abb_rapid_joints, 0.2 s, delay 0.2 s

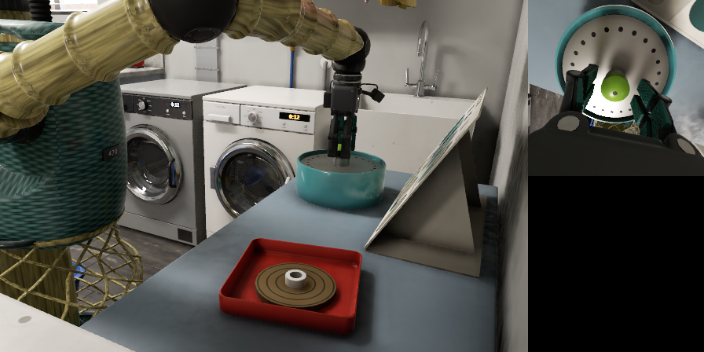R joints 113 7 75 88 -66 -80 76, 699 204 119, 0 1 -100, 0 -100 -1, 66. Torso joints 455. Camera 840 -811 379, -30 90 -32, 95 32 2
MoveAbsJ [113.4,6.9,75.0,88.1,-65.6,-79.6,75.9], vmax, fine, tool0;
g_MoveTo 66.2;
Set_torso [455.1];

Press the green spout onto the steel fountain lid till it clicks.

MoveAbsJ [115.6,7.1,76.2,87.9,-64.0,-81.6,75.8], vmax, fine, tool0;
g_MoveTo 73.1;
Set_torso [453.8];
